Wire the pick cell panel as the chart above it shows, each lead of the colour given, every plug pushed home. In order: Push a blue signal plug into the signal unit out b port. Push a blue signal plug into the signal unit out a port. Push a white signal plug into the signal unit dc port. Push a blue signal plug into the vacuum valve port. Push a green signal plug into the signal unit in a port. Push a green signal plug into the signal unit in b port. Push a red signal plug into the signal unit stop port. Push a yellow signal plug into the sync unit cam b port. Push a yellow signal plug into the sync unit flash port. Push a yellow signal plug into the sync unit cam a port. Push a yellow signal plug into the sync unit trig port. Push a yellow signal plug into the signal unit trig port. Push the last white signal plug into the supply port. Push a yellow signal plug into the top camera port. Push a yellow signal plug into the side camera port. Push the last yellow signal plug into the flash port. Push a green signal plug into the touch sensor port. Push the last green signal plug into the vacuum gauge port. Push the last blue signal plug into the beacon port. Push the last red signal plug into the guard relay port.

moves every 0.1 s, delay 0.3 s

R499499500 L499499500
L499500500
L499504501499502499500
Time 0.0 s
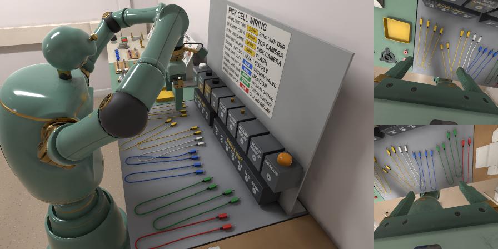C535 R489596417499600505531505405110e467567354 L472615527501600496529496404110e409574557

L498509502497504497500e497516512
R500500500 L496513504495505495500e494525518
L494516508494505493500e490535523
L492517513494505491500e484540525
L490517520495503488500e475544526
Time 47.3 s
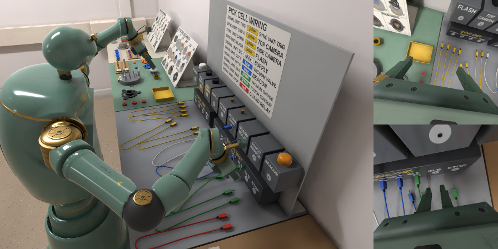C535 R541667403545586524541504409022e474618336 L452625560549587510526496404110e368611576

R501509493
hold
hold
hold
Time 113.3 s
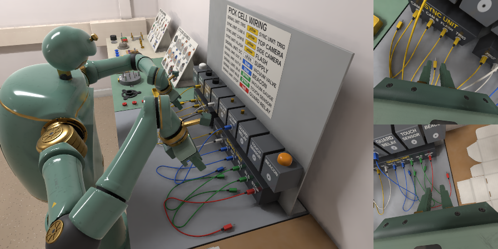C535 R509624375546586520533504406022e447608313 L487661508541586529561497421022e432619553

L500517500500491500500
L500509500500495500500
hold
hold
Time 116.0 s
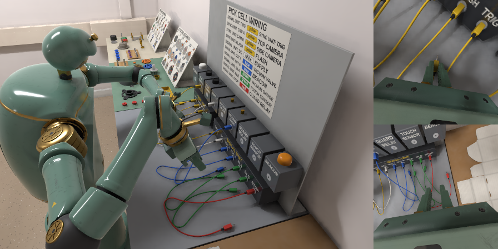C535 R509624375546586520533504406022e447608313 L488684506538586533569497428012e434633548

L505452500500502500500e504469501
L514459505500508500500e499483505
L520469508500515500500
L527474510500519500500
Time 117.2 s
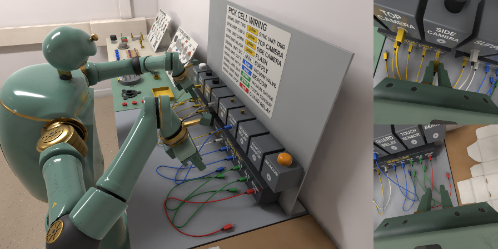C535 R509624375546586520533504406022e447608313 L508647511548587511529497404012e435623549

hold
hold
hold
L503499502
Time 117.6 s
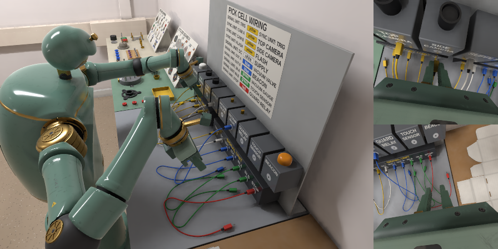C535 R509624375546586520533504406022e447608313 L513645512549587510526496404012e437624547

L506499503
L508499503
L508499503
L510499503
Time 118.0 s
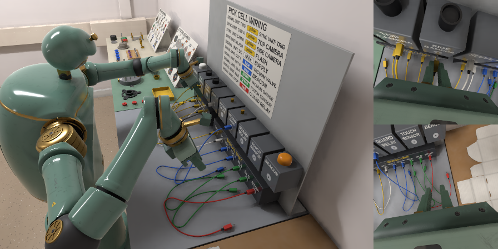C535 R509624375546586520533504406022e447608313 L514645513549587510527496404012e437624547

L511499504
L510499503
L509499503
L502499501
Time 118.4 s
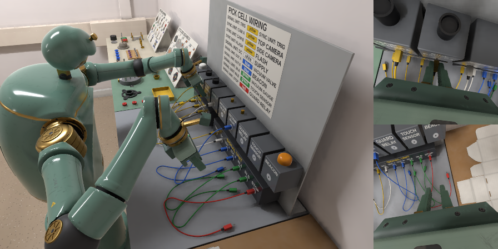C535 R509624375546586520533504406022e447608313 L517645514548587510527496404012e438624545

L499499500
L498499500
hold
hold
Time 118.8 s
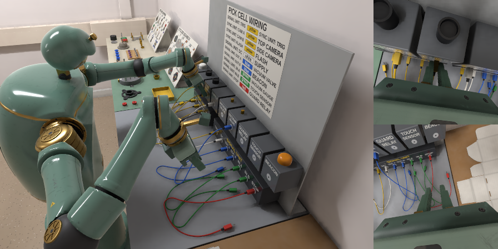C535 R509624375546586520533504406022e447608313 L518645514548587510527497404012e439624544

hold
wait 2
L499499499500500500515
L498499499500500500510
hold
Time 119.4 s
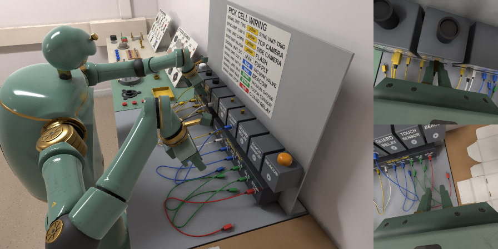C535 R509624375546586520533504406022e447608313 L518645514549587510527496404012e439624545

hold
L499497500
L496491499
L489485503
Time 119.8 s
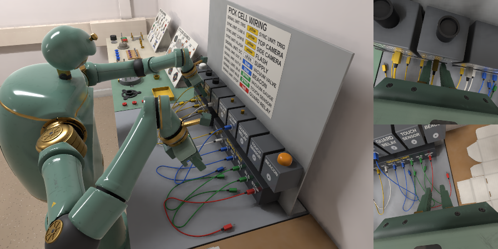C535 R509624375546586520533504406022e447608313 L518645514549587510526496404022e438624545

L480481510
L473485522
L469493534
L468499542e466505532
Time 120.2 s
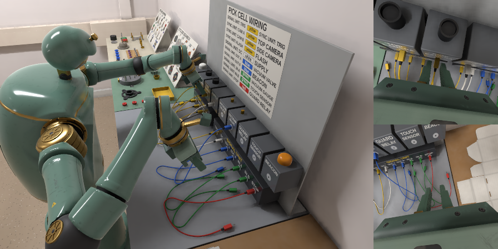C535 R509624375546586520533504406022e447608313 L515641515549587510527496404022e438622546

L467501544e462507531
L467503544e460506528
L467505544e457506526
L471512541500497501500e461508520
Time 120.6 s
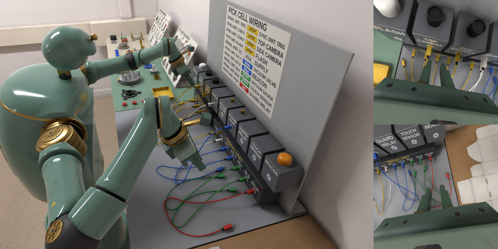C535 R509624375546586520533504406022e447608313 L502638529549586510526496404022e427621558

L479521537500491501500
L489530529500485501500
L498538521500482500500
L503540515501482500500
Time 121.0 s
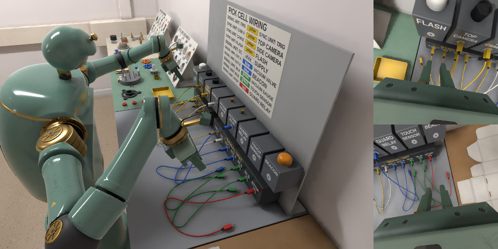C535 R509624375546586520533504406022e447608313 L489642547549587512530496405022e409624569

L504537511501482500500
L503535509500485500500
L502536510500492500500
L500533510
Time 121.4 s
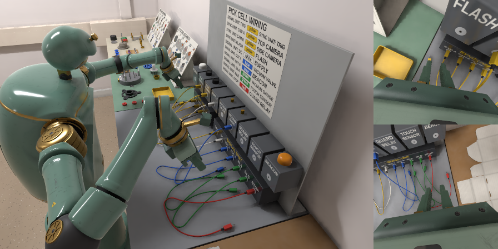C535 R509624375546586520533504406022e447608313 L488659556543587525556497417022e404631569

L498523507
L498512504
L499505501
hold
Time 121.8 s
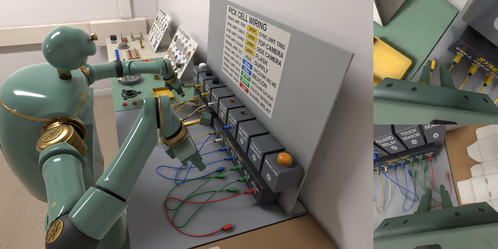C535 R509624375546586520533504406022e447608313 L489672560541587528562497421022e403636568

hold
hold
L500503501500499500507
L501508502
L502515503500499500500
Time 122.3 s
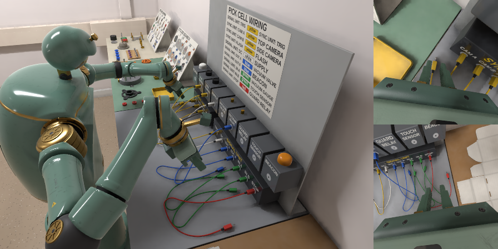C535 R509624375546586520533504406022e447608313 L489674560541587528561497421022e402637569

L502519504500498499500
L501518502
L500515500
L500509500
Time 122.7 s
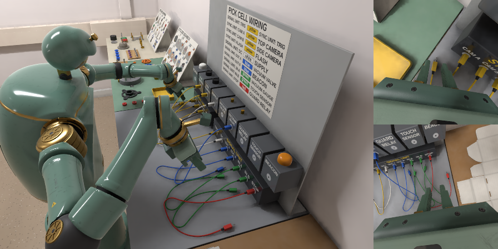C535 R509624375546586520533504406022e447608313 L489679561540587529563497422029e402640568

L499504500
hold
hold
L500499500500500500471
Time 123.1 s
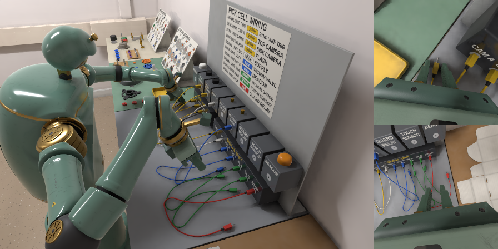C535 R509624375546586520533504406022e447608313 L490684562541587529563497423029e402642567

hold
hold
hold
hold
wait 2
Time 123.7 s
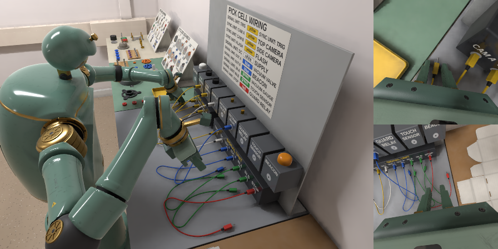C535 R509624375546586520533504406022e447608313 L489685562541586529563496423014e401642567

hold
L495499496
L490496492
L484487488
L481477487
L484464489
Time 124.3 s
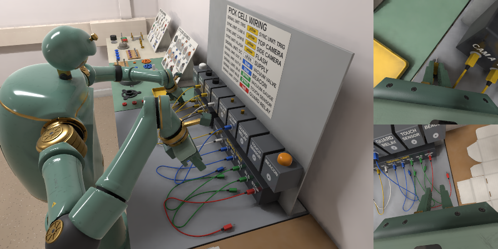C535 R509624375546586520533504406022e447608313 L489684561541586529563496423012e401642567

L491455494500501501500
L501456496500506501500
L509463498500511501500
L516467498500515500500
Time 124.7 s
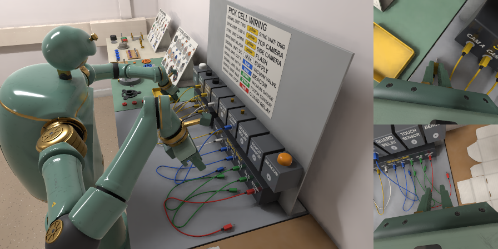C535 R509624375546586520533504406022e447608313 L482675556541586529563496423012e398638570

L520468498500517500500
L522469498500518500500
L521470499500517499500
L518477500500513499500
